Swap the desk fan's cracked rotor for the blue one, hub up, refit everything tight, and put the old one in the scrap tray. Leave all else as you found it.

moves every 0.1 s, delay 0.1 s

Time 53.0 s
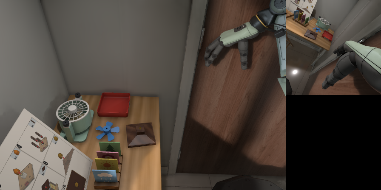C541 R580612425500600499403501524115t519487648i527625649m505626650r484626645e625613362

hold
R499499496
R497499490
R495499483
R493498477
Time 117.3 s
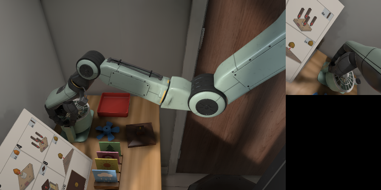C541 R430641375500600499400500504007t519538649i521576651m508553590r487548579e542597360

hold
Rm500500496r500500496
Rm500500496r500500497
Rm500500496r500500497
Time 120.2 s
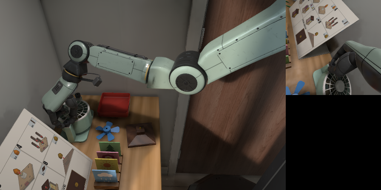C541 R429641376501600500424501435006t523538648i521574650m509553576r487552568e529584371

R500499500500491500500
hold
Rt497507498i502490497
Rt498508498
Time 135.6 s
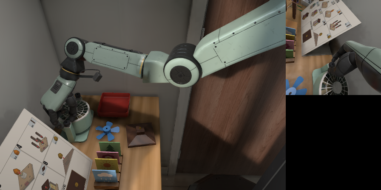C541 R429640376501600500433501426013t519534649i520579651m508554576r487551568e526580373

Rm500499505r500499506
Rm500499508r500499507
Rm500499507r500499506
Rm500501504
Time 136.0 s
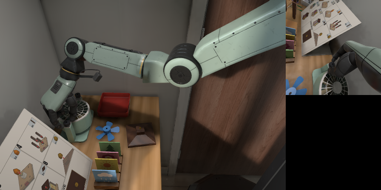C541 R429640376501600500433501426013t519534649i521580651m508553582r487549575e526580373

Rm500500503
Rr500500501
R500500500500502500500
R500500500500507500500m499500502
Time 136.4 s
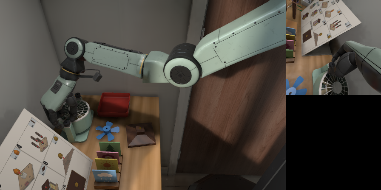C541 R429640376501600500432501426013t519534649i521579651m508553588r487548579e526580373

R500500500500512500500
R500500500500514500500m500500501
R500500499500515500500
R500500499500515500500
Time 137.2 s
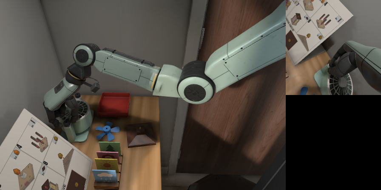C541 R429640376501600499408501462013t519534649i521579651m508552589r487548579e535591367

R500500499500521500500
R500500499500519500500
R500500500501518500500
R500500500501517500500
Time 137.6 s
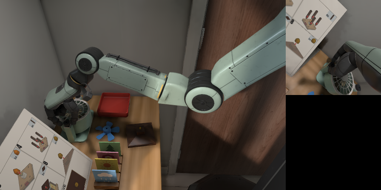C541 R429640375501600499400501492013t519534649i521579651m508552589r487548579e540595362

R500500500500517500500
R500500499500517500500
R501500499500514500500
R500500500501507500500
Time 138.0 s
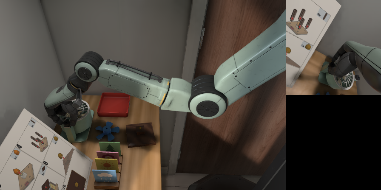C541 R429640375501600498402501518013t519534649i521579651m508552589r487548579e542597359

R500500500
R500500500
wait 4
Rt500504500i500495500
Rt500506500i500493500
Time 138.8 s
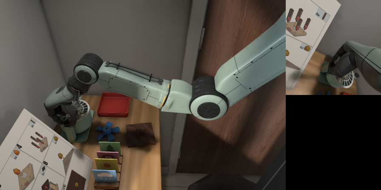C541 R429640375501600499402501521013t519534649i521579651m508552589r487548579e542597358

Ri501493500
Ri500497500
Rt500504498i501494498
Rt501508498i502491497m500500497r500501497
Rt501511497i502488496m500499496r500500496
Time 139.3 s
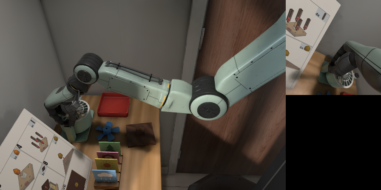C541 R429640375501600499402501521007t519537649i521574651m508553589r487548579e542597358

hold
Rm500500496r500500497
Rm500500496r500500497
Rm500500496r500500497
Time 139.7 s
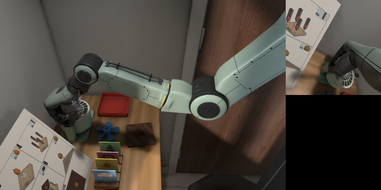C541 R429641375501600499402501521005t519538649i521573650m508552585r487548575e542597358

Rm500500496r500501497
Rm500500496r500501497
hold
Rm500501497r500501497
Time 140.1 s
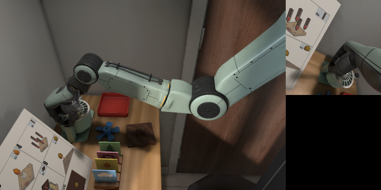C541 R429641375501600499402501521006t519538649i521573650m508552580r487549571e542597358

hold
hold
R500500500500497500500m500501499r500502499
R500500500500491500500
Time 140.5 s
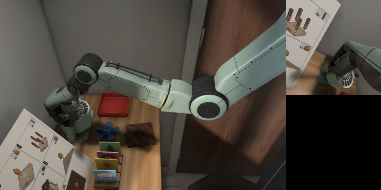C541 R429641375501600499402501521006t519538649i521573650m508553577r487550568e542597358

R500500500500485500500
R500500500500483500500
R500500500499483500500
R500500500499483500500
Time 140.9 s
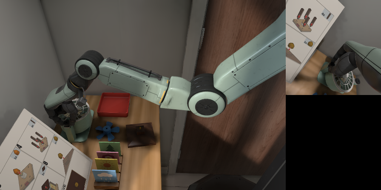C541 R429641375501600500400501502006t519538649i521573650m508554576r487552568e541596360

R500500500500481500500
R501500500500480500500
R501500500499480500500
R500500500499479500500
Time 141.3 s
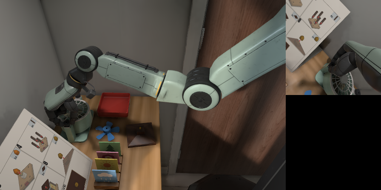C541 R429641375501600500404501473006t519538649i521573650m508554576r487552568e538593364

R500500500500481500500
R500500500500484500500
R500499500500485499500
R500500500500486499500
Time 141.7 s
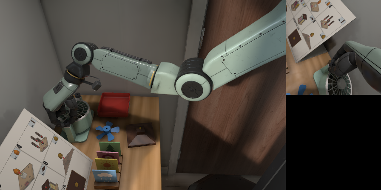C541 R429641376501600500415501447006t519538649i521573650m508554576r487552568e533588369

R500500500500486500500
R500499500499486500500
R501500500499489500500
R500500500500495500500
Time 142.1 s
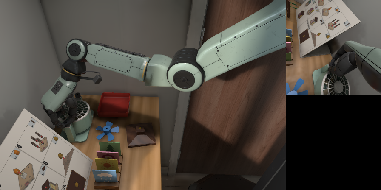C541 R429640376501600500429501429006t519538649i521573650m508554576r487552568e527582372

hold
hold
hold
R500499500
hold
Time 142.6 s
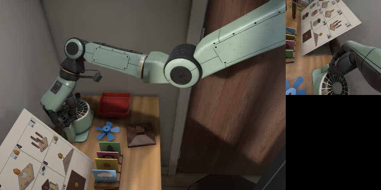C541 R429640376501600500433501426006t519538649i521573650m508554576r487552568e526580372

R500498500
hold
R500500500
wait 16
Rt501506498i501493498
Rt500501500i500499500
Rt500499500i500501500
hold
Rt500499500i500501500
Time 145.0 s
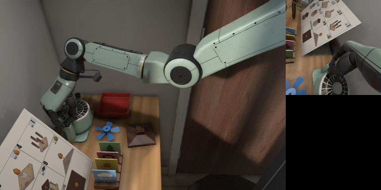C541 R429640376501600500433501426009t519536649i521575651m508554576r487552568e526580372

Ri500501500
Rt500496500i499504500
hold
Rt500498500m500500502r500499503
Rm500501505r500498506
Rm500500506r500499506
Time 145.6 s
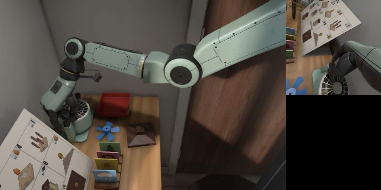C541 R429640376501600500433501426015t519533649i520579651m508554577r487552568e526580372

Rm500498509r500499506
Rr500499505
Rr500498505
Rt500501500m499500503
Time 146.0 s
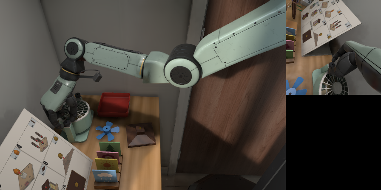C541 R429640376501600500433501426014t519533649i520579651m508552586r487550576e526580372

hold
R500500500500502500500
R500500500500508500500
R500500500500513500500
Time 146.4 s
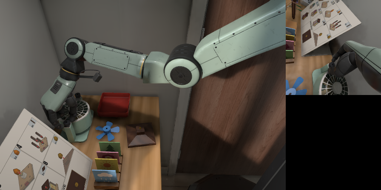C541 R429640376501600500432501427013t519534649i520579651m508552589r487548579e526581372

R500500500500514500500
R500500499500514500500
R500500499500514500500
R500500500500515501500
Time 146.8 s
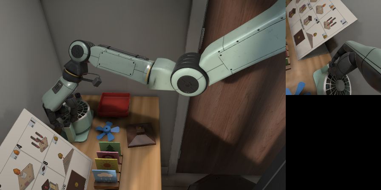C541 R429640376502600500418501443013t519534649i520579651m508552589r487548579e531586369

R501500500501517501500
R501500500501519500500
R500500500500521500500
R500500499500521500500
